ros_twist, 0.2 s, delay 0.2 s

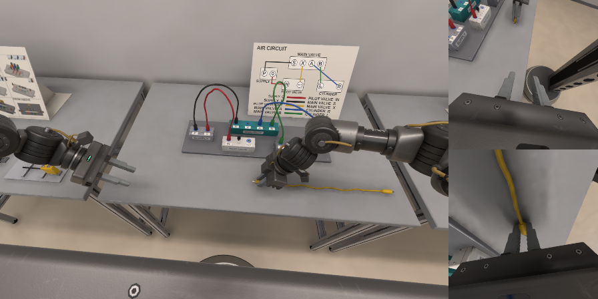R 448 -101 16, 1 38 -93, -100 2 -1, 14. L 364 306 154, 0 -77 -64, -100 -1 0, 34. Base. Head 5 54. Camera 123 6 657, 58 5 -81, 8 -100 0

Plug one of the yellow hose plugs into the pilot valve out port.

right_twist: {linear: {x: 0.005, y: 0.006, z: 0.117}, angular: {x: 0.00, y: 0.00, z: 0.00}}
right_gripper: {position: 0.000}
left_twist: {linear: {x: 0.000, y: 0.000, z: 0.000}, angular: {x: 0.00, y: 0.00, z: 0.00}}
left_gripper: {position: 0.034}
cmd_vel: {linear: {x: 0.000, y: 0.000}, angular: {z: 0.00}}
head: {pan: 0.00, tilt: 0.00}
